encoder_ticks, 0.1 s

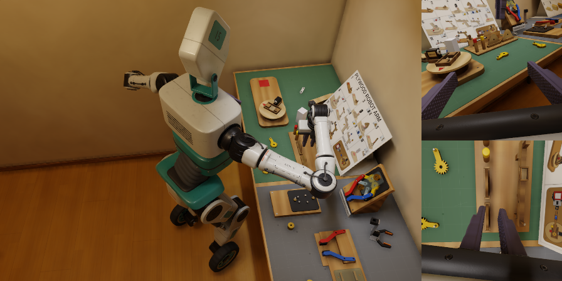R joints 72 72 -64 120 -91 90 1, 409 -294 126, 13 13 -98, 72 -69 0, 24. L joints -29 64 -9 125 -38 34 -103, 323 121 80, 33 -93 -18, -94 -33 0, 128. Torso joints 310. Base. Camera -521 -830 1407, 37 51 -77, 77 -64 -5
2870,2864,1319,3415,1018,3072,2058,24,1721,2771,1945,3467,1611,2435,877,128,310,0,0,2048

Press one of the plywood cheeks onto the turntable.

2848,2941,1327,3440,1053,3054,1931,24,1722,2771,1944,3467,1611,2434,878,128,310,0,0,2048
